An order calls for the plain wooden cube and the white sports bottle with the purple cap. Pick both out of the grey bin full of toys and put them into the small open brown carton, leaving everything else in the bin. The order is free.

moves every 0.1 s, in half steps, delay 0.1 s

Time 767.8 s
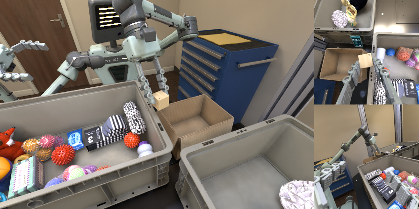C538 R405541361600507499497542410116e339619386 L503557337530588464422502438036e533530420

L592548537502482501500
L586558534502482501500
L580566529500482500500
L576572527500484500500
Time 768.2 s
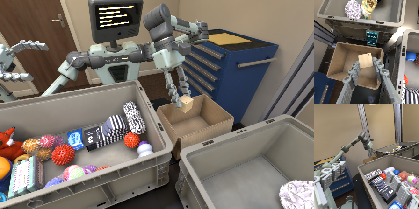C538 R405541361600507499497542410116e339619385 L523569345534589469430501428036e548536430

L575578523500484500500
L568582517499486502500e539536535
L561586514500488503500
L555588512500488500500
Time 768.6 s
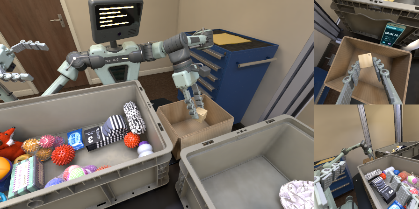C538 R405541361600507499497542410116e339619385 L537584349536589472438500421036e558545438

L547586505500492500500
L537578499500496500500
L522560495
L514542493
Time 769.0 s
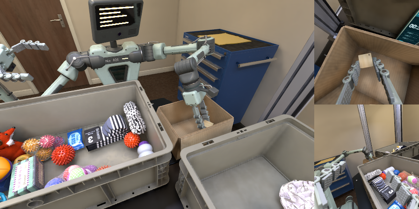C538 R405541361600507499496542410116e339619385 L548605350538589474443500418036e563554442

L509530495
L507524495
L504514498
hold
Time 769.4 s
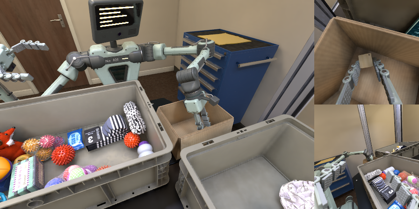C538 R405541361600507499496542410116e339619385 L550611349538589474443500418036e564558441

L500500500
hold
L500500500500500500523
hold
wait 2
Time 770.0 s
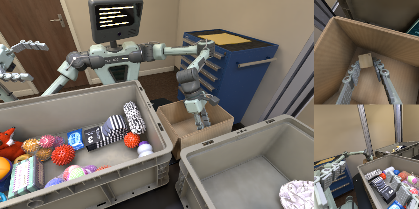C538 R405541361600507499497542410116e339619385 L550611349538589474443500418037e564558441

hold
hold
hold
hold
L496484502
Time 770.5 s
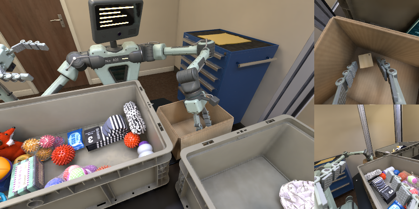C538 R405541361600507499497542410116e339619385 L550611349538589474443500418060e564558441

L491466505
L481448508e493472499
L475436508e490466497
L465422502e482462488
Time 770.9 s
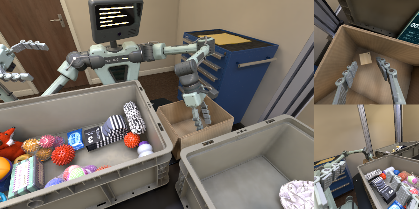C538 R405541361600507499497542410116e339619385 L548605350538589474443500418060e564555442

L455414494e474458478
L446414487
L442416483
L437420479503506497500
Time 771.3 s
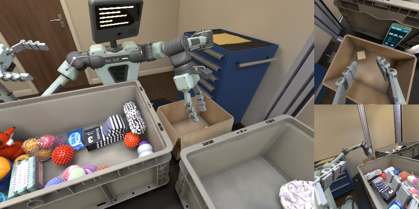C538 R405541361600507499497542409116e339619385 L537584348538589474443500418060e558546437

L434426477502512494500
L429432473504516493500
L425438472505518491500e435454462
L419446470503518490500e426444470
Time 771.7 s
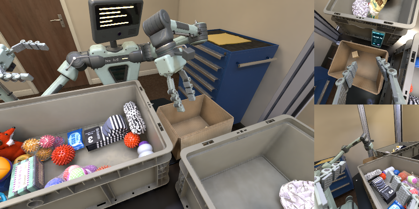C538 R405541361600507499496542410116e339619385 L522568343539588473436505424060e547537428

L414456466503520490500e422452469
L411470463503522490500
L407484462503522490500
L405500461505520488500
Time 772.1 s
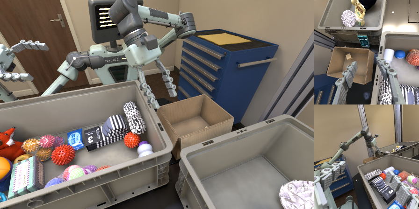C538 R405541361600507499496542410116e339618385 L505560336541586470427512433060e530527420

L407516462505520488500
L417540465503522490500
L429558473504522493500
L453580482504518493500
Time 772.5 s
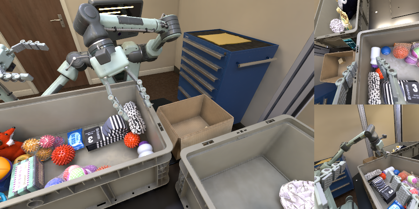C538 R405541361600507499496542410116e339618385 L482565327544584467418522448060e513528411

L475594492502516491500
L496598499502514494500
L510590503503510497500
L514570501501506498500
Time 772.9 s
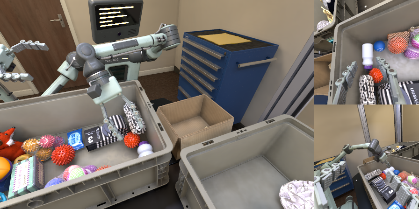C538 R405541361600507499496542410116e339619385 L478585326545582464414528458060e512535406

L510546498
L505522497
hold
L500500500
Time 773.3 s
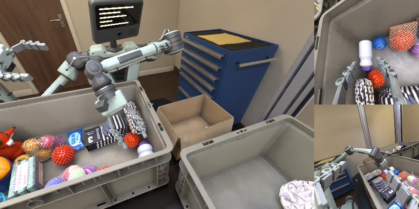C538 R405541361600507499497542410116e339619385 L480594325544582463413529460060e516540405

hold
L502504501
L507518498
L514534493
L517546488502500501500
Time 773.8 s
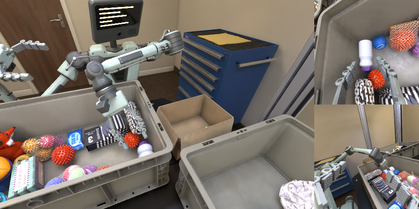C538 R405541361600507499497542409116e339619385 L481595325544582463413529460060e516541405

L516546487
L512538489
L508524491
L502526491
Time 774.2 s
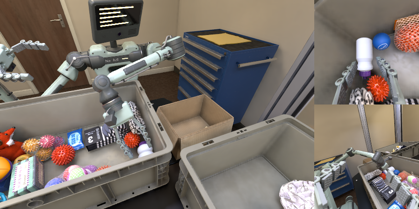C538 R405541361600507499496542410116e339619385 L484604323544582464413529460060e518546404

L499528492502502501460
L501516493500502500460
L502514494500500500460
hold
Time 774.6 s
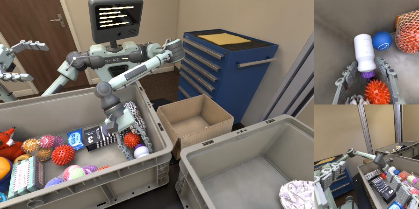C538 R405541361600507499497542410116e339619385 L485609321544582464413529460060e517548403

L501504498500500500460
L501502498500500500490
L501502498500500500490
L501502498500500500490
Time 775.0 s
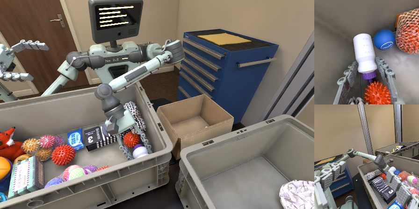C538 R405541361600507499497542409116e339619385 L485610321544582464413529460054e517549403

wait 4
L502486501
L500466503
L501442506499502502500
L501428508499504502500
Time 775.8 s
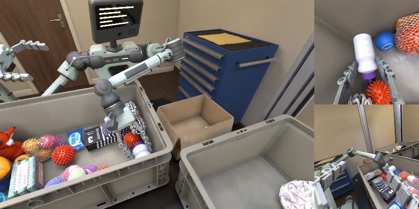C538 R405541361600507499497542410116e339619385 L485605321544582464413529461054e517547403

L498414512500512503500e511454522
L496406515503518503500
L492400516502522504500
L489404520502526504500
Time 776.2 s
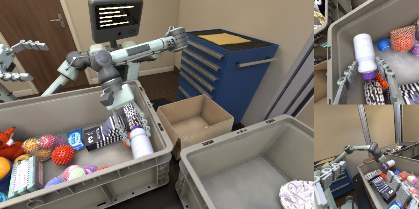C538 R405541361600507499497542409116e339619386 L484585324538583460408527470054e520538408

L484408529501528506500
L484412539502528507500
L492424550503528505500
L501442558502528504500
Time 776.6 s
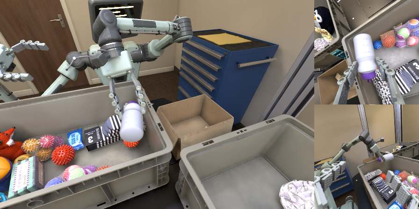C538 R405541361600507499497542410116e339619386 L481567330526585454403523489054e526530416

L513464550502522504500
L519482534502514504500
L514494514
L505500504503502500500
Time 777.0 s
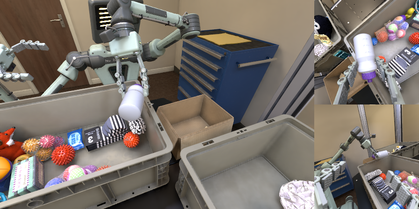C538 R405541361600507499497542410116e339619386 L484558341515586451402520506054e536528424

hold
hold
L517496511499506502500
L535490526499516504500
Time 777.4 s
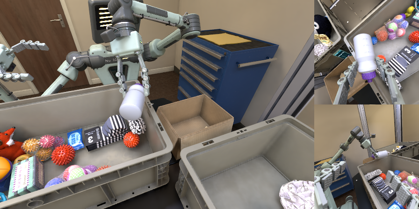C538 R405541361600507499497542410116e339619386 L484558341515586452402521507054e536529424

L559486538501524506500
L575488544503530505500
L585496544505532507500
L591504541505534507500e569544570
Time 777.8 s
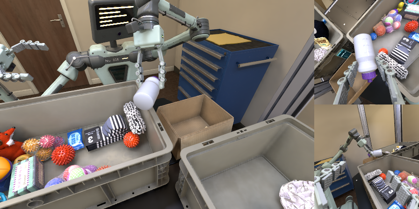C538 R405541361600507499497542410116e339619386 L498555350501587450405516526053e550534434

L594516533502534507500
L594526528502532507500
L590542517503530505500
L583556509503530505500
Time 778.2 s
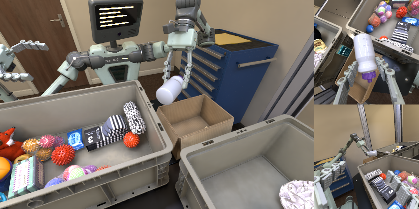C538 R405541361600507499497542410116e339619385 L518560357484587454414511550053e564545449

L571570502502528504500
L563578495502526504500
L549586488502522504500
L537592484500518503500e509538508
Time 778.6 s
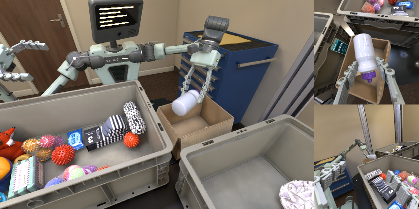C538 R405541361600507499497542410116e339619385 L534576357471587460426506567054e570557456

L525596479500510500500e506532502
L512596476e504534498
L501586477e500528490
L492572481500500500500e499524492
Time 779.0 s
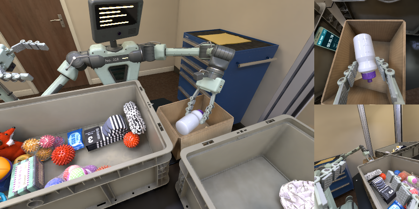C538 R405541361600507499496542410116e339618386 L538597352468587463431505572054e571566456

L491554485e499518494
L492538488
L492526494
L494522495
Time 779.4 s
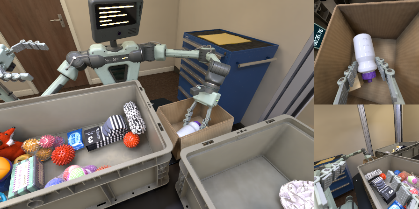C538 R405541361600507499497542409116e339618386 L537607349468587463431505572053e571570454

L498512496
hold
hold
L500502500500500500524
hold
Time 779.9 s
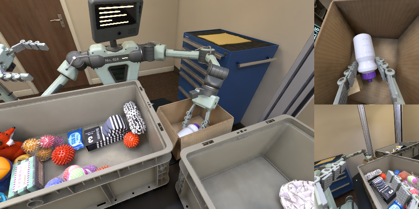C538 R405541361600507499497542410116e339618386 L536610348468587462431505572053e571571454

hold
hold
hold
hold
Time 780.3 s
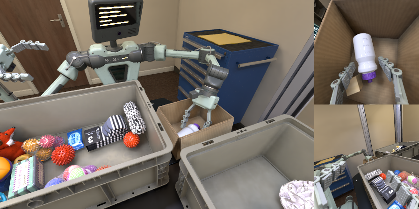C538 R405541361600507499497542410116e339618386 L536610348468587463431505572077e571571454

L502496501
L505480507
L508458512
L514434517
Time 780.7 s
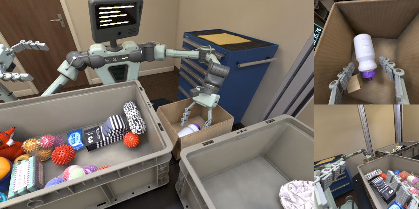C538 R405541361600507499497542410116e339618386 L537607349468587463431505572078e571570454

L518414522500500500514
L519402524
L518398522500500500529
L515400520e493458496
